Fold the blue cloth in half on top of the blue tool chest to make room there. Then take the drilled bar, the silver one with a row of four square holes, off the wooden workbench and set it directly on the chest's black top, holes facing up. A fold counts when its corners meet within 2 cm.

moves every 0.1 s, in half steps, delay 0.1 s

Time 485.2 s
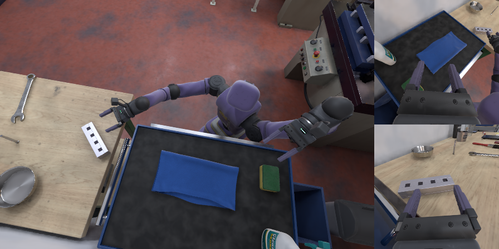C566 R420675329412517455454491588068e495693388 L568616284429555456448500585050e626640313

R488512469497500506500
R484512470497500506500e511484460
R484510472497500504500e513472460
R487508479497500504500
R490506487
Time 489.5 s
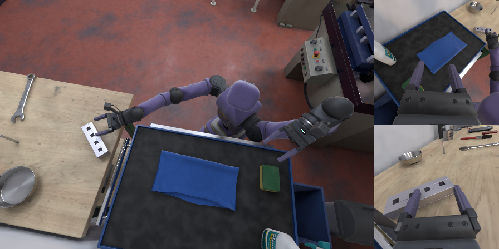C566 R410680327405514471471506596068e499685375 L568616284429555456448500585050e626640313

R505502507e520488465
hold
hold
hold
hold
hold
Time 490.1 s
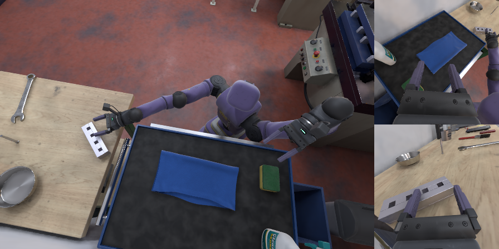C566 R409681328405514473473506596068e503681368 L568616284429555456448500585050e626640313

R507506507
R507510507
R509510505
R511510505
R507514505
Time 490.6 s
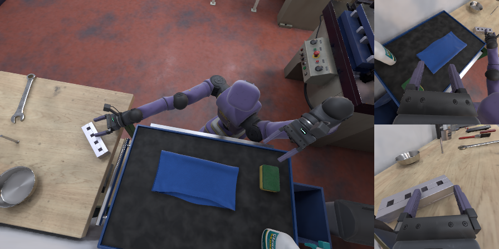C566 R409682328405513472473507596068e505681366 L568616284429555456448500585050e626640313

R505514505
hold
R501514506
hold
R501516506
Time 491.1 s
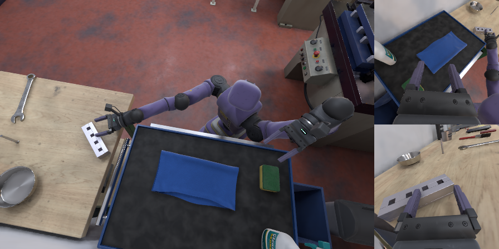C566 R409682328405512472473508596068e505681364 L568616283429555456448500585050e626640313

R501514506
hold
R499514510
R498514512
hold
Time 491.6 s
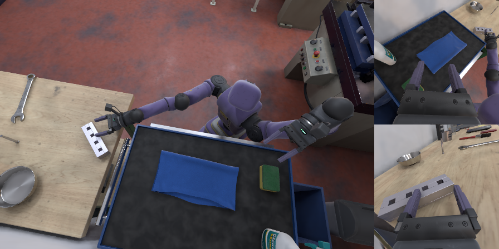C566 R409682328405512471472508596068e505681364 L568616283429555456448500585050e626640313

hold
hold
hold
hold
R499512506
R497510506
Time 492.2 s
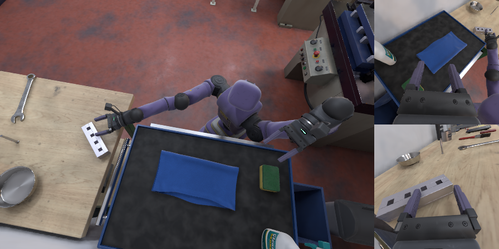C566 R409682328405512472473508596068e505681365 L568616283429555456448500585050e626640313

Re476522535
R501506512504502498500
R508510517e469518562
R511512521e474510554
R509512521e488502536
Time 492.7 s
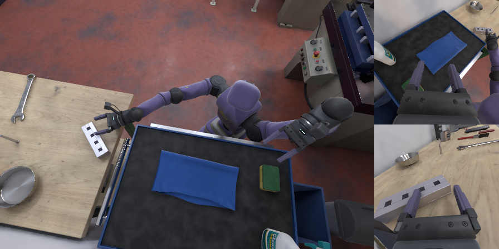C566 R409682330405512473473508596068e499685376 L568616283429555456448500585050e626640313

R502512518
R500514514
R501514510
R501512508506500497500
R503510506
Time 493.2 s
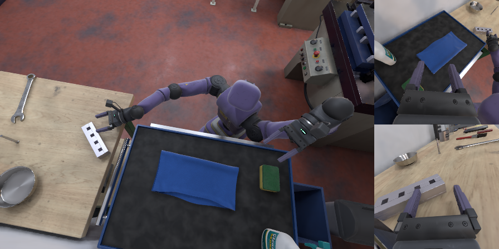C566 R409683333405512472473509596068e496685382 L568616283429555456448500585050e626640313

L500498504
hold
R503510506
R504502503508498499500
R506492499512496501500
R509482493519492504500
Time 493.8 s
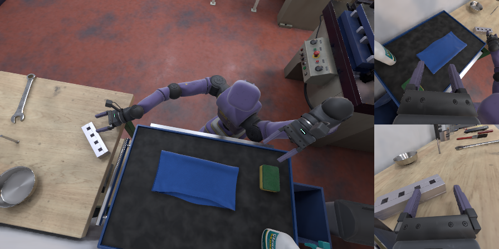C566 R409682333405513472472506596068e496685383 L568616283429555456448500585050e626640313

R514474484519486506500
R519480475517480508500
R524492469515476510500
R528498466515474510500
R528498464515474510500
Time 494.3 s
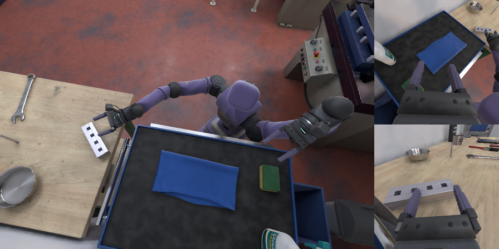C566 R413678326410512458457488589068e497683383 L568616284429555456448500585050e626640313

R528498462513474510500
R530500462511472511500
R529500460511470511500
R529500460509472511500
R528498462510474513500
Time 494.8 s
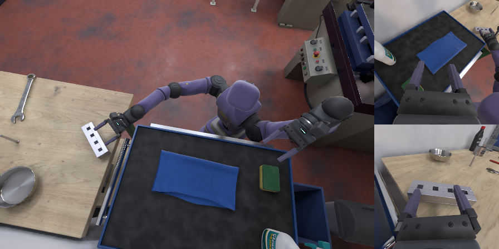C566 R419678314423510437437473573068e497682382 L568616284429555456448500585050e626640313

R526496467509476511500
R523496473505480509500
R522500481505484507500
R517502492503490506500
hold
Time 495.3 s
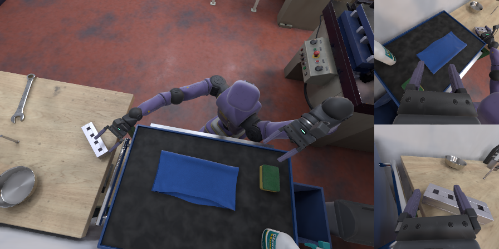C566 R423678306435508425428463559068e500683374 L568616284429555456448500585050e626640313

hold
hold
hold
R504506503500500504500
R502512502501502508500
R502512502499504506500
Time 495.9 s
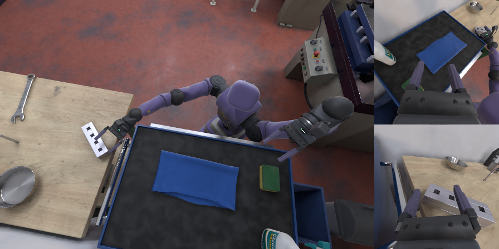C566 R423679305435506424429461558068e500684373 L568616284429555456448500585050e626640313

R501508506497504504500
R499504510498506502500
R498498514498508502500
R498494516500508500500e499498504
R500496520500508496500e490496519
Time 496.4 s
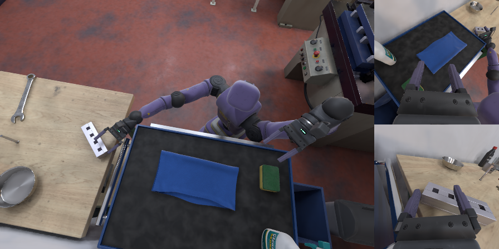C566 R421680306431503428433459562068e501685371 L568616283429555456448500585050e626640313

R501498522500508496500e489490526
R501500524500508496500e491486523
R501504524500508496500e492488517
R501504522500510496500e496492513
R503506522501510494500e492496517
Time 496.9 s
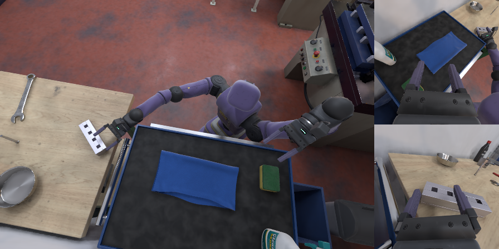C566 R419680310426506433436462567068e499682376 L568616284428554456448500585050e627640313

R503504526499510494500e491500525
R499500528497510494500
R499496526499508494500
R503498524499508494500
R503500524499510494500
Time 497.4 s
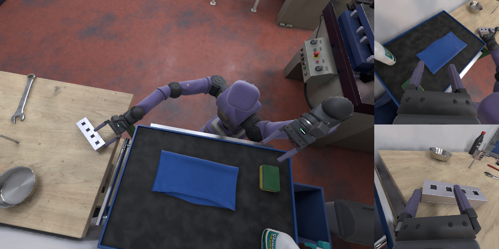C566 R417681316421510439440465572068e497680382 L568616284429555456448500585050e626640313

R501500522499508494500
R500500520500506496500
hold
R505500507
hold
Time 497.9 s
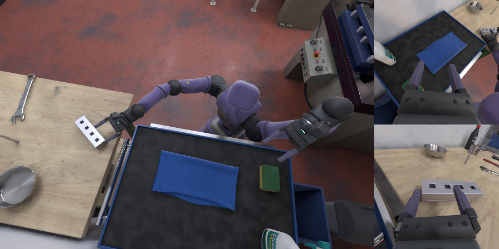C566 R417681319418513444443468576068e497680385 L568616284429555456448500585050e626640313

hold
R503502510
R502504518
R503504526502500498500
R504504532
R504502534
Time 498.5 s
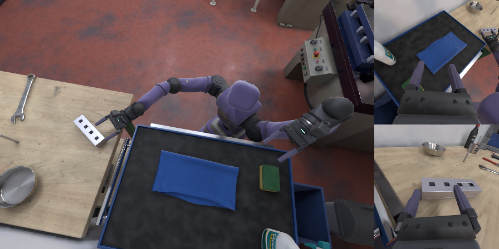C566 R417681323418514444443468575068e496680388 L568616284429555456448500585050e626640313

R504502532502498498500
R504502530
R502500530
R500500530502498498500
R497498529
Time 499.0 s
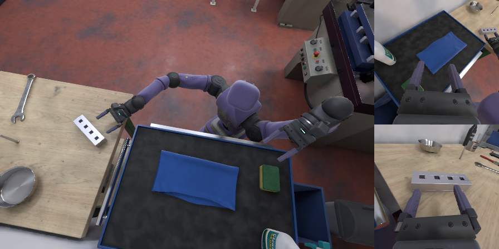C566 R416682331419515443442468574068e495680397 L568616284429555456448500585050e626640313

R497498529
R496498531502500498500
R494498529502498498500
R493498527
R493498527500498498500
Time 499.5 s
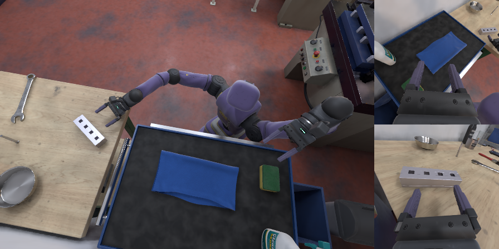C566 R413682339420517442440468573068e496678401 L568616284429555456448500585050e626640313

R493498527502498498500
R493500527
R493500525502500498500
R493498521502498498500
R496500515502498498500
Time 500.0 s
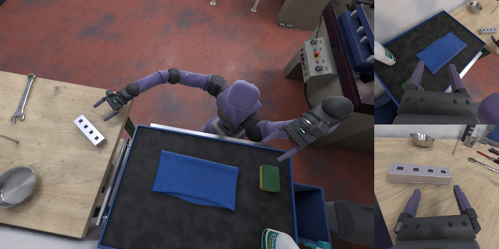C566 R410681346421520441438468572068e495679403 L568616284429555456448500585050e626640313

hold
hold
hold
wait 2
R506498499
hold
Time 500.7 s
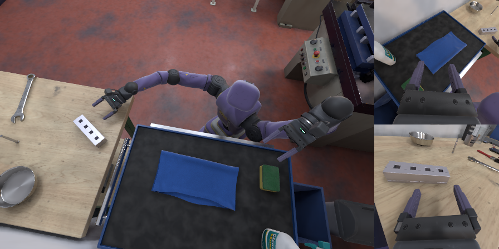C566 R409682347422521441438468571068e495680402 L568616284429555456448500585050e626640313

hold
hold
R513494488498500500483
R519488475496500500471
R527484456496502500500
R531482440494502501473
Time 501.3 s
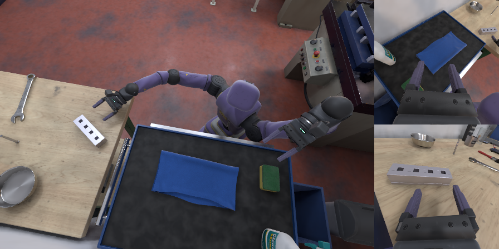C566 R410681344422520441438469572057e495679401 L568616284429555456448500585050e626640313

R530488432492500503500
R527498428492500501496
R523504429494502501500e507502441
R520506433494502501500e508506435
R515504444
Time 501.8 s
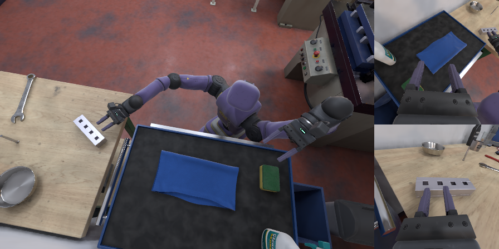C566 R416679325421516441439473574026e497676390 L568616284429555456448500585050e626640313

R513502456498500500500
R511500472
R508500487
hold
R506500503
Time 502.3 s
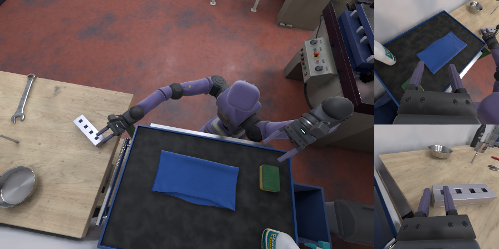C566 R418680314421515441439474575026e499678378 L568616284429555456448500585050e626640313

hold
hold
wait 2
R507500507
R507502509
hold
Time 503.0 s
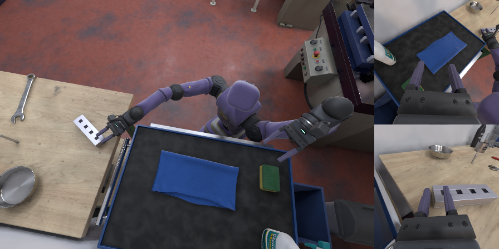C566 R417680314421514441439474575026e499678377 L568616284429555456448500585050e626640313

hold
hold
R504500503
R502506500
R500514498
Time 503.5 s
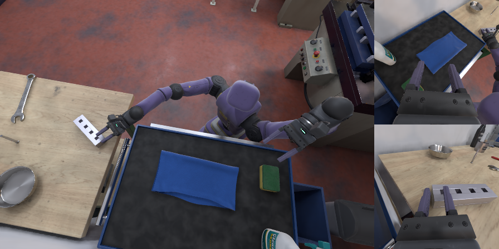C566 R417680314421514441439474575026e499679377 L568616284429555456448500585050e626640313

R502518502
R506518503
R507514505
R507516505
hold
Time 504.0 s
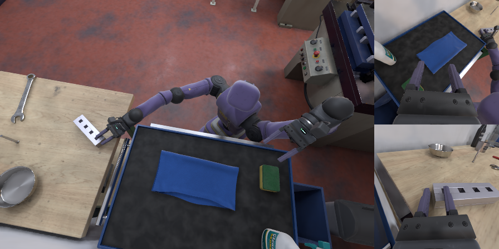C566 R416683313421513440439474575027e500682374 L568616284428555456448500585050e626640313

hold
R505514505
hold
hold
R505512507
R505512511
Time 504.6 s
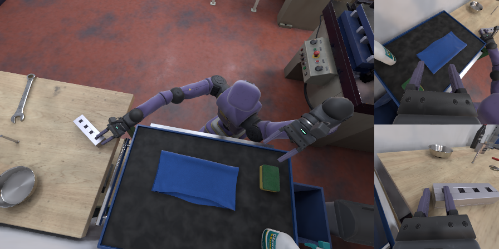C566 R416683313421512440439473575028e500682374 L568616283429555456448500585050e626640313

R506512517503500492500
R505512524503502490500
R503512526503502490500
R501514526505502491500
R501514526505502491500
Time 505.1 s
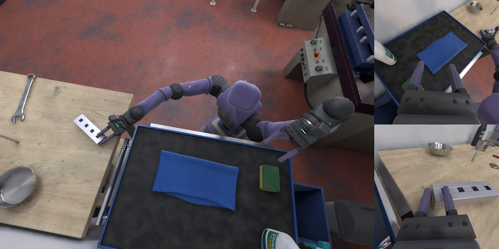C566 R417683316421515440438474574026e498680379 L568616283428555456448500585050e626640313

R501514528
R501514528503502492500
R501514528505502489500
R502514530507502489500
R502514530507502489500
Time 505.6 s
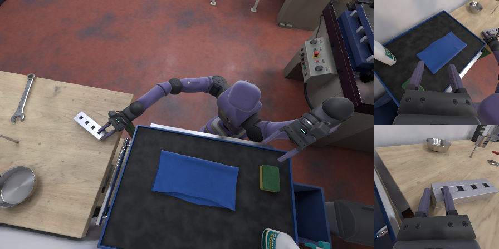C566 R418683321422520440437474573026e497678386 L568616283428555456448500585050e626640313

R504514530507502489500
R504514530505502489500
R501514528505502491500
R501514526505502491500
R501514522505502491500
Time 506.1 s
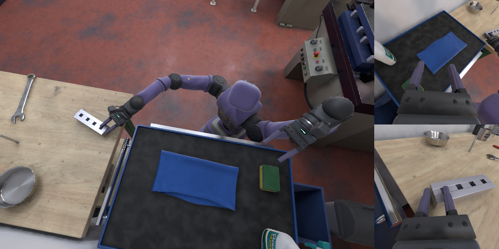C566 R418683326424527441436475572026e496676392 L568616283429555456448500585050e626640313

hold
hold
R503514512503504492507
R508514513504506485515
R512514515504506483500
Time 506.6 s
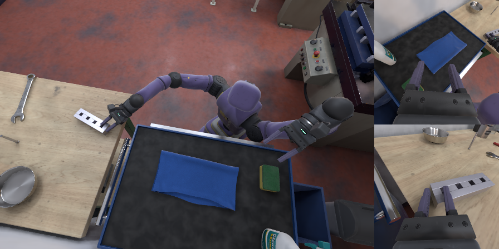C566 R419683328424530442435475572027e496675393 L568616283429555456448500585050e626640313

R514512516504508481512
R521512520503510479500
R523510523503510479510
R525510525503512479500
R526508527502514480507
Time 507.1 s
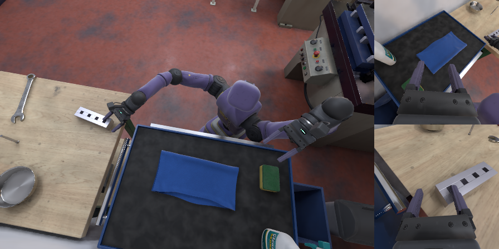C566 R423684332426542448437482576062e497672396 L568616283429555456448500585050e626640313

R528508527502516480500
R528506529500518480500
R527506535500520480500
R523506537502520482500
R523508539502522484500
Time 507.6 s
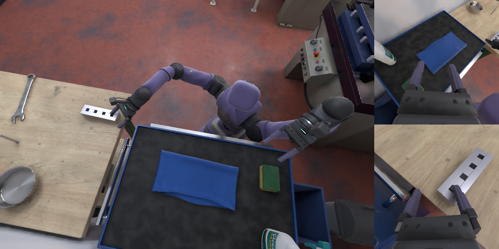C566 R430683339427555460446490584068e499667401 L568616284429555456448500585050e626640313

R523508539500522484500
R520506534498518486500
R514506529501514488500
R508508517501510490500
R503508510
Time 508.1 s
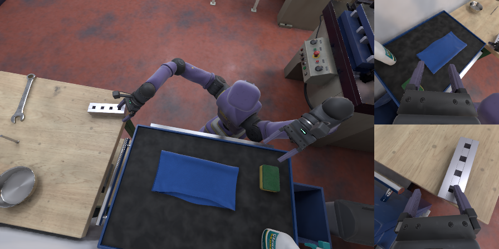C566 R435683346427562472459493591068e501665405 L568616283429555456448500585050e626640313

hold
R503508506498502498500
hold
hold
R503500506
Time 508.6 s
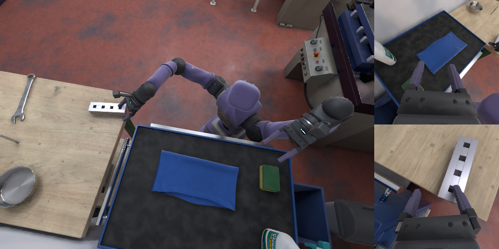C566 R435683347427563474461493592068e501664405 L568616283429555456448500585050e626640313

R501492506
R499480508498504496500
R499474508498508496500
R494484513497516494500
R488492518497524494500
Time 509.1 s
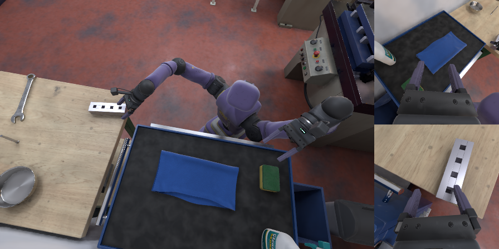C566 R434680349428565475463495593068e501663404 L568616284429555456448500585050e626640313

R485498522497528494500
R483500522497530492500
R483502522497530492500
R485502522497528494500
R488500520499522494500
